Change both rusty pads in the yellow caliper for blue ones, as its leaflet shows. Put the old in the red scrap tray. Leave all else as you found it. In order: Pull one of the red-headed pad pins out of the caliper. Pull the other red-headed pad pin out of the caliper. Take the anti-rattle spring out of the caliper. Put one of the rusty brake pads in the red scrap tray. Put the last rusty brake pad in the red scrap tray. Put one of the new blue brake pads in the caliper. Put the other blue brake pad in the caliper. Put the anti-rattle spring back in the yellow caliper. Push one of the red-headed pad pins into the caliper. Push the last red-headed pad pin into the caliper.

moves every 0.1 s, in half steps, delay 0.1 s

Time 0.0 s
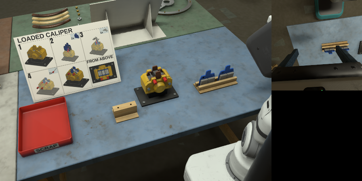C545 R625645452500600500404500473110e593571366

hold
B496500505
B487500516
B476499535
B465499554
R499500499 B456498569
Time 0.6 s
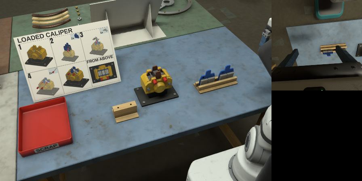C545 R623645447500600500405500469110e594571361

R497500500 B450498582
B450498589
B453498590
B461497588
B471496576
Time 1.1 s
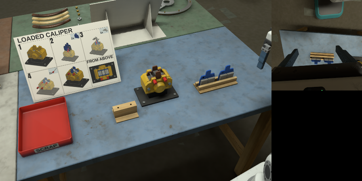C545 R613645427500600500412500452110e600571338

B483494553
R500502503 B494492528
B505491522
B513491535
R497500503 B519492555
